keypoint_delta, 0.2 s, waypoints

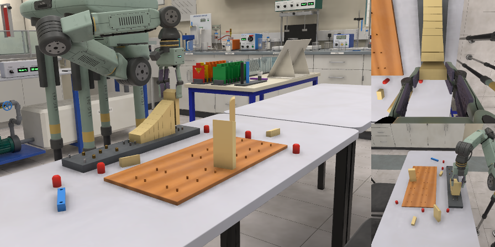R -54 175 1276, 0 100 0, -76 0 65, 53. Base. Camera 1081, -1 22 98, 100 4 0

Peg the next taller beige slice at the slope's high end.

R499502499489500508510500490 B500500500
